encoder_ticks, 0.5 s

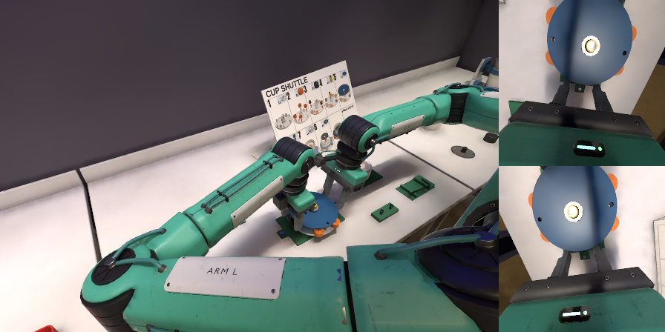R joints 72 21 -88 114 -106 84 0, 439 26 909, -2 14 -99, 100 4 -2, 45. L joints 61 49 -75 127 73 -89 -13, 434 170 912, -1 -10 -99, -100 -4 2, 44. Torso joints 664. Base. Camera 80 485 1471, 68 -36 -64, -47 -88 0
2869,2287,1045,3339,839,3007,2047,45,2746,2608,1192,3489,2879,1031,1895,44,664,0,0,2048

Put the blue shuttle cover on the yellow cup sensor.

2865,2284,1046,3337,837,3001,2049,44,2741,2606,1193,3490,2876,1041,1896,44,664,0,0,2048
